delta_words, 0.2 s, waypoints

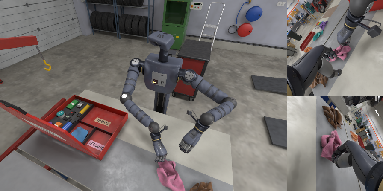R 114 924 389, -16 97 -20, 56 -8 -82, 0, tips 15 44 123, 21 54 124, 4 55 124, -12 51 121, -28 54 109. L 269 799 420, -1 100 0, 79 1 61, 50, tips 15 -15 125, 21 -79 126, 4 -79 126, -13 -80 122, -28 -82 110. Base. Camera 982, 1 67 74, 100 -1 0

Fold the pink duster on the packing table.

R left 5 up 18 away 3 cw 2 tipright 1t500501499i500499499m500500500r500500500l500500500 L right 0 open 1t500500500i500500500m500501500r500500500l500500500 B500500500
